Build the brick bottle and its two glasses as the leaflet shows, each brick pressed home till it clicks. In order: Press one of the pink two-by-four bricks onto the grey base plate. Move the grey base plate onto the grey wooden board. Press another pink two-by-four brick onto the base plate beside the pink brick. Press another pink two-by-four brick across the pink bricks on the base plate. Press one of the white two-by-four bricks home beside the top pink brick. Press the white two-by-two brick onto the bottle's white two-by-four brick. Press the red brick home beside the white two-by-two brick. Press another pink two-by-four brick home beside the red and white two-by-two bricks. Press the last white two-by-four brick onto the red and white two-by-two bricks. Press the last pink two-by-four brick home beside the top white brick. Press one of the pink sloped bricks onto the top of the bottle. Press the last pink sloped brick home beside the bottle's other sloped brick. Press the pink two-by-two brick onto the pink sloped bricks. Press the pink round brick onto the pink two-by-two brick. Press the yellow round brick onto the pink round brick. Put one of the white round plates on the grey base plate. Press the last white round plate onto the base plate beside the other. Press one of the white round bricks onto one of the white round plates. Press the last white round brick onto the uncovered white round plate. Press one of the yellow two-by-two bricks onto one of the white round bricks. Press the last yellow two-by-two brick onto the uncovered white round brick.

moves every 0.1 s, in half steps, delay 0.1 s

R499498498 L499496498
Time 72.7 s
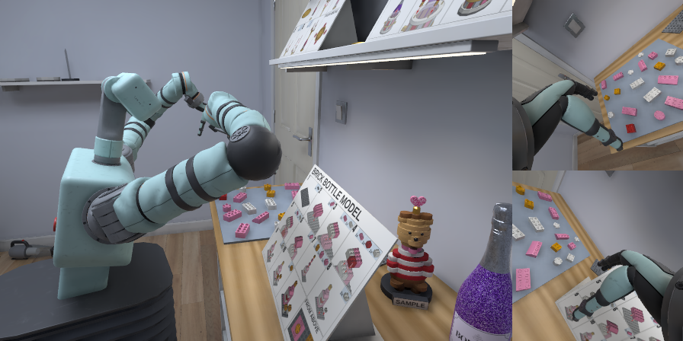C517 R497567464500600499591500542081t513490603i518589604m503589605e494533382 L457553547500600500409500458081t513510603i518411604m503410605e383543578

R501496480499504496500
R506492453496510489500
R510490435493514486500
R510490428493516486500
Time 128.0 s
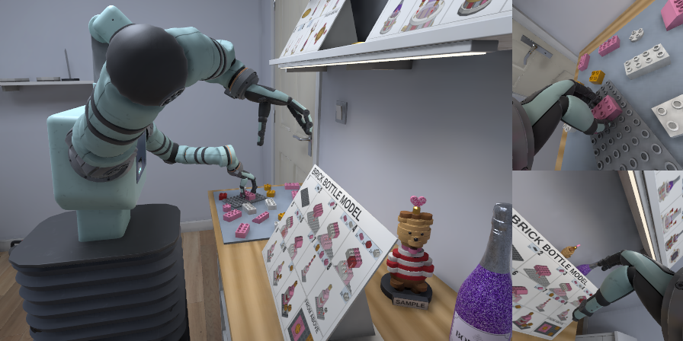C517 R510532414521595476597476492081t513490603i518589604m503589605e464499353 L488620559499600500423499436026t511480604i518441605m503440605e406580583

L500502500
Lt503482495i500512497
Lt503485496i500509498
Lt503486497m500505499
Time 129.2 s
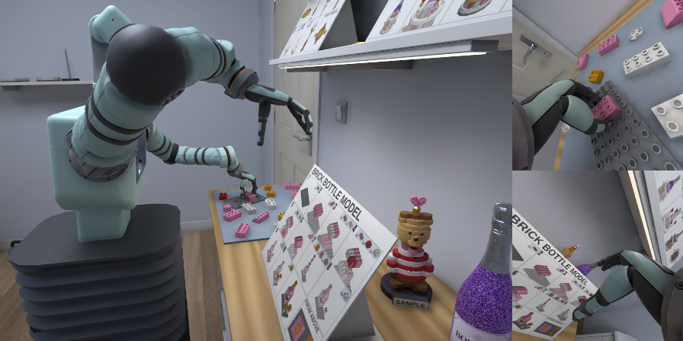C517 R510532414521595476597476492081t513490603i518589604m503589605e464499353 L489620559499600500423499436030t511482604i518440605m503438605e406580583

Lt501517500i500483500m500484500
Lt500519500i500481500m500482500
Lt500514500i500487500m500487500
hold
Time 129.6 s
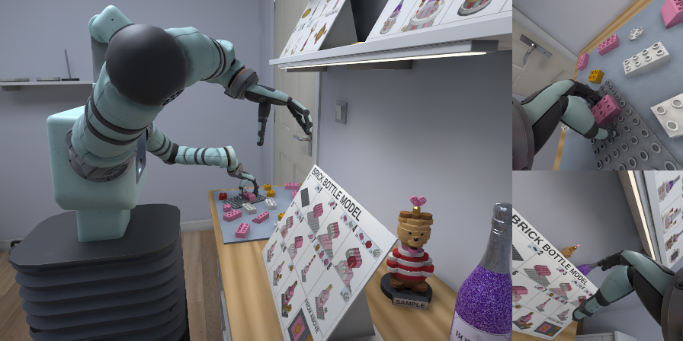C517 R510532414521595476597476492081t513490603i518589604m503589605e464499353 L488620559499600500423499436063t512498605i518423605m503422605e406580583

hold
hold
hold
Le497512492
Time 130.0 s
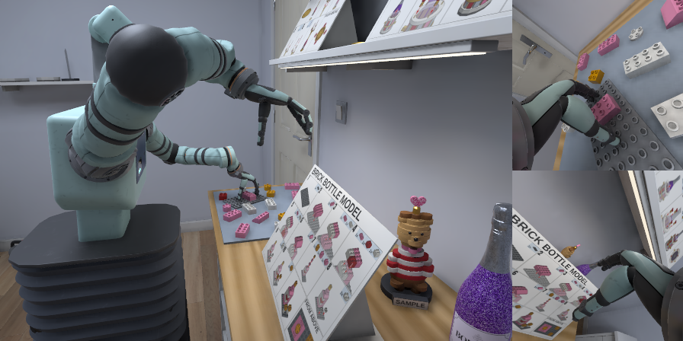C517 R510532414521595476597476492081t513490603i518589604m503589605e464499353 L489620559499600500423499436078t512506604i518416605m503415605e406580583

L499498498e491542474
Le484568450
Le485578435
Le490576425
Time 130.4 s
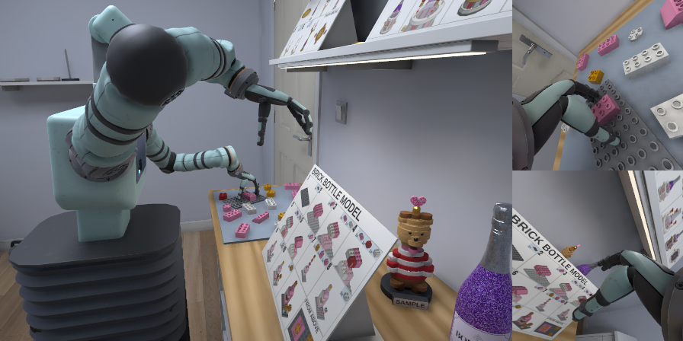C517 R510532414521595476597476492081t513490603i518589604m503589605e464499353 L489620559499600500423499436078t512506604i518416605m503415605e405588577

Le494572417
Le500564413
L498492501e507550419
L496470501
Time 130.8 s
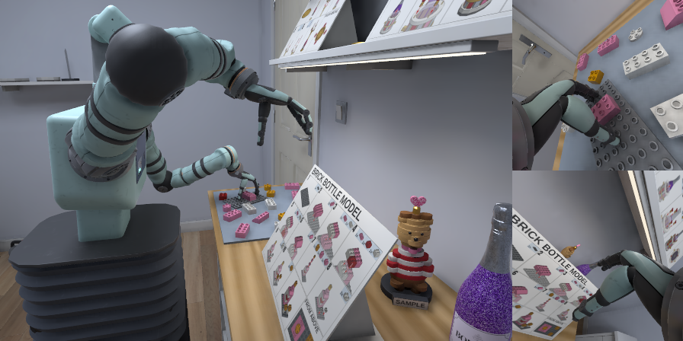C517 R510532414521595476597476492081t513490603i518589604m503589605e464499353 L489620559499600500423499436078t512506604i518416605m503415605e403604560

L496450495
L493444479
L487450458
L481468441500496500500
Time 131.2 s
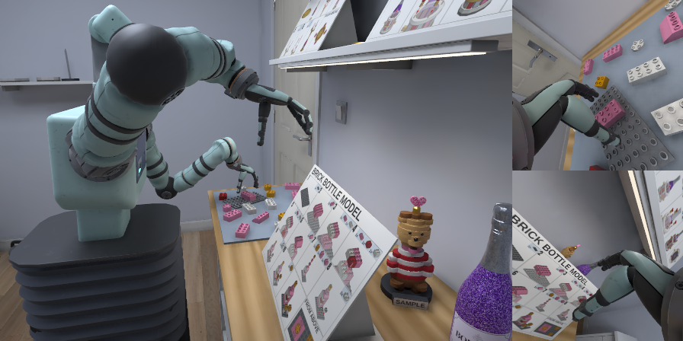C517 R511532414521595476597476492081t513490603i518589604m503589605e464499353 L487609554499600500423499436078t512506604i518416605m503415605e409609548

L476486428500492500500
L474498422500490500500
L474504422500488500500
L475506424500488500500
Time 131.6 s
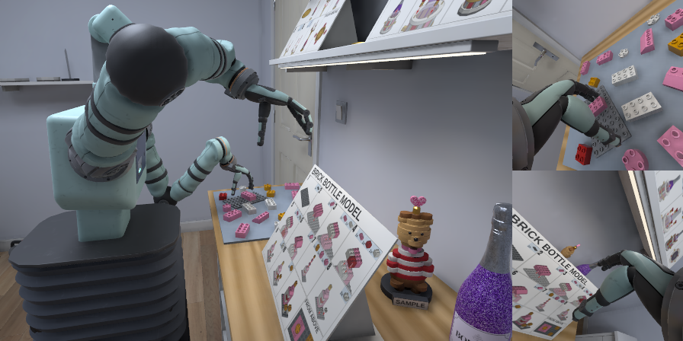C517 R510532414521595476597476492081t513490603i518589604m503589605e464499353 L482608538500600500428500431078t512506604i518416605m503415605e410613532

L477508423500490500500e489510440
L475510424500492500500
L475510430500492500500
L480508445
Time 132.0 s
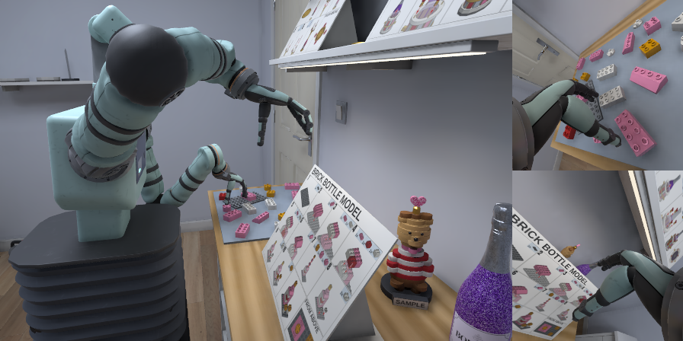C517 R511532414521595476597476492081t513490603i518589604m503589605e464499353 L477611521501600501433501426078t512506604i518416605m503415605e406615519

L487506464
L494502483
hold
L499498503498500501500
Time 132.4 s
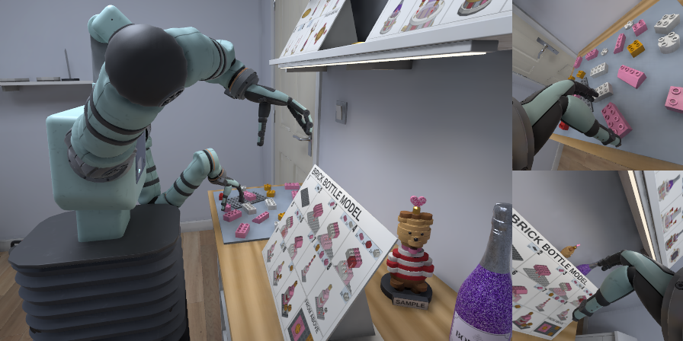C517 R511532414521595476597476492081t513490603i518589604m503589605e464499353 L475612516500600501433501425078t512506604i518416605m503415605e405615516

hold
hold
hold
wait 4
L496510501
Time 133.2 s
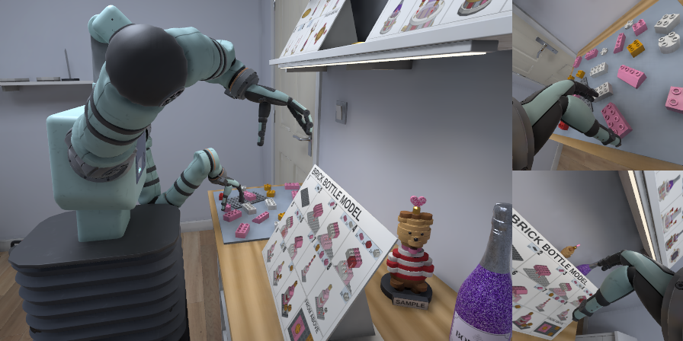C517 R511532414521595476597476492081t513490603i518589604m503589605e464499353 L476612517500600500433500425078t512506604i518416605m503415605e405615516

L496524499
L496534501e485502541
L496536501
L496528501497502499500
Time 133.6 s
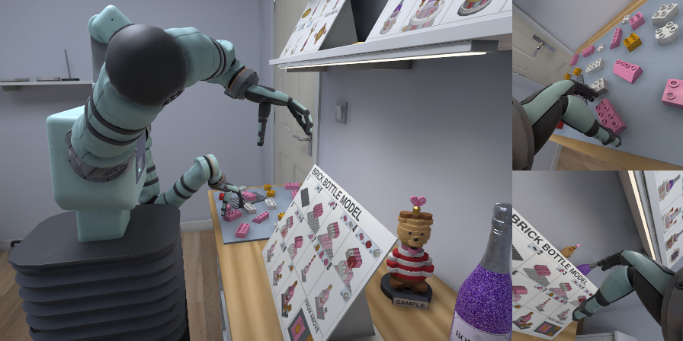C517 R511532414521595476597476492081t513490603i518589604m503589605e464499353 L475618516500600500433500425078t512506604i518416605m503415605e402615521

L496516499
L497508499
hold
hold
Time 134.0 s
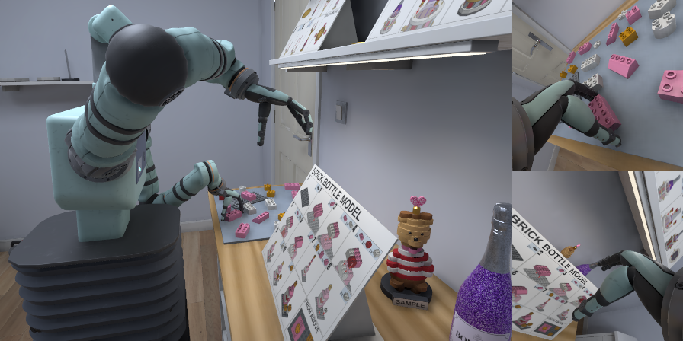C517 R511532414521595476597476492081t513490603i518589604m503589605e464499353 L475622516500600499433500426078t512506604i518416605m503415605e400615526

hold
Lt500494500i500506500m500506500
Lt500489500i500511500m500512500
Lt500490501i500506501m500504500
Lt501500500i500501500m500501500
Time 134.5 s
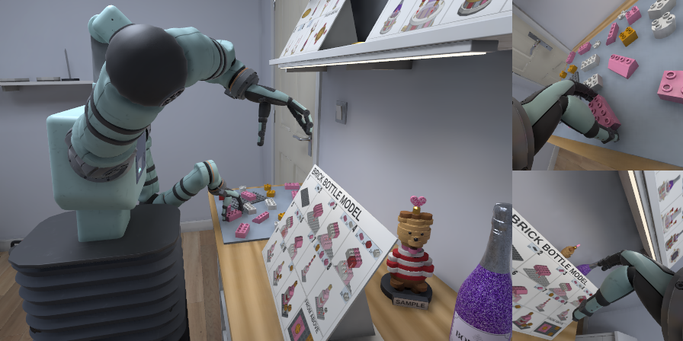C517 R511532414521595476597476492081t513490603i518589604m503589605e464499353 L475622516500600499433500426062t512497605i518423606m503423605e400615526

Lt500497500i500503500m500504500
Lt501488500i500508500
Lt501470496i499518499m500510499
Lt500499500i500501500m500502500
Lt500490499i500509500m500505500
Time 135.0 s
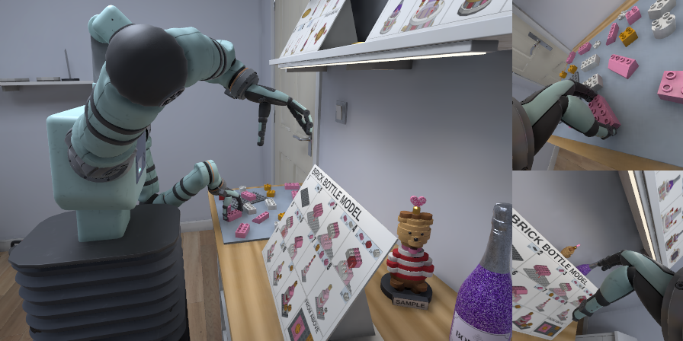C517 R511532414521595476597476492081t513490603i518589604m503589605e464499353 L475622516500600499433500426054t513492605i518426606m503425605e400615526

Lt501477496i500518498m500511499
Li499517498
Lt501482498i499513499m500508499
Lt501486499i500510500m500507500
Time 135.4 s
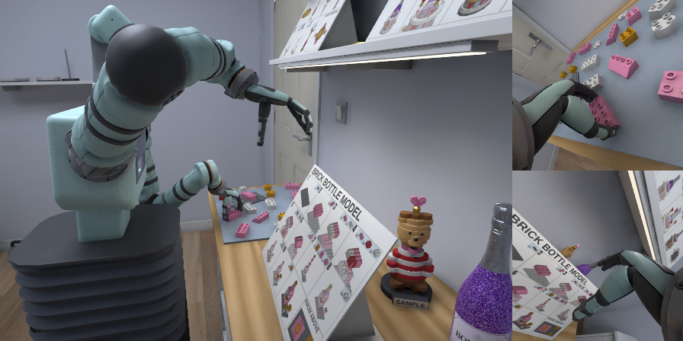C517 R511532414521595476597476492081t513490603i518589604m503589605e464499353 L475621516500600499433500426053t512493604i517428605m503427605e400615526

Lt501491500i500507500m500505500
Lt500492500i500506500
Lt500494500i500505500m500504500
Lt500494500i500504500
Lt500495500m500503500
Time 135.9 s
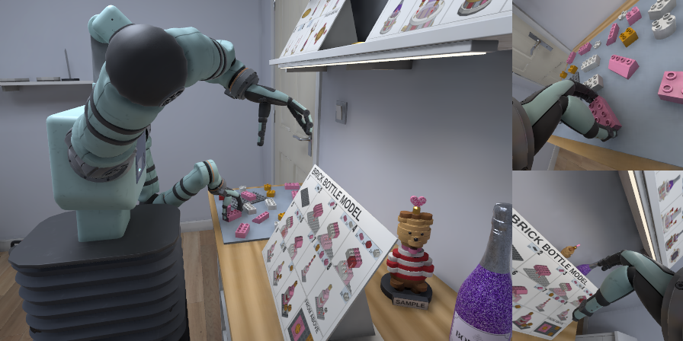C517 R511532414521595476597476492081t513490603i518589604m503589605e464499353 L475621516500600499433500426055t513495604i518428605m503428605e400615526

L496488501t500495500i500503500
L496462501t500495500
L497444503500504500500t500496500
L498446505500516500500i500502500
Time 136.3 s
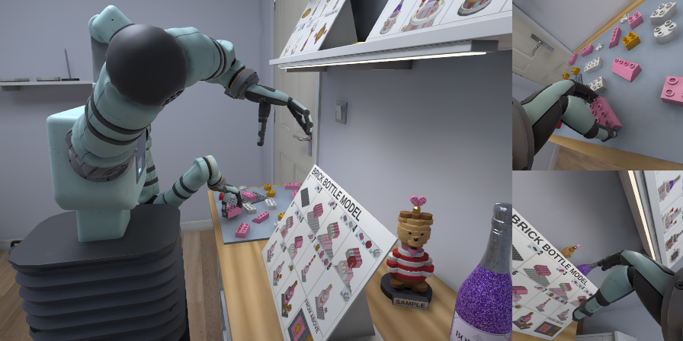C517 R511532414521595476597476492081t513490603i518589604m503589605e464499353 L475616516500600499432499426054t513495604i518429605m503428605e401616522

L502454510502526499500e522498507
L505464519502530499500
L507472525500532500500t500497500
L510478528500534500500
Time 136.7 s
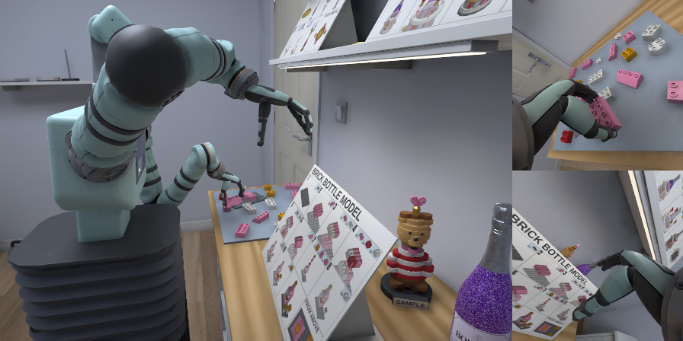C517 R511532414521595476597476492081t513490603i518589604m503589605e464499353 L476607520500600499417500444054t513495604i518429605m503428605e406615523

L511482530500534500500m500501500e511492566
L512486532499534498500
L510490535499532498500e503480590
L513490536500532500500e500474594
